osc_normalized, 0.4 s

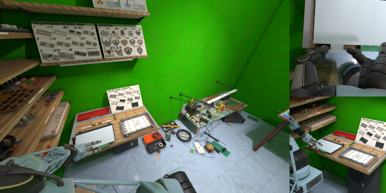R 585 442 71, 53 -3 -85, -2 -100 3, 55, tips 0 -40 176, 30 124 157, 0 38 178, -30 125 157. Base. Camera 22 168 838, 77 -34 -54, -40 -91 0

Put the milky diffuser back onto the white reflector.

[-0.007, 0.004, -0.119, 0.000, 0.000, 0.000, 0.26, 0.000, 0.000, 0.000, 0.000, 0.000, 0.000, 0.000, 0.000, 0.000, 0.000, 0.000, 0.000, 0.000, 0.000, 0.000]
